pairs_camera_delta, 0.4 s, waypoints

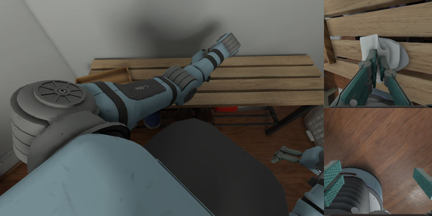R 450 216 551, 1 50 86, 72 59 -35, 120. L 108 -146 721, -46 25 85, 89 18 43, 4. Camera 1078, -1 -50 -86

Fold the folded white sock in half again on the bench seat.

R: position x=+0 y=+0 z=+0 rotation rx=+0.1 ry=+0.0 rz=+0.0 | L: position x=+12 y=+1 z=+5 rotation rx=-1.9 ry=+4.4 rz=-0.5 grip=-4
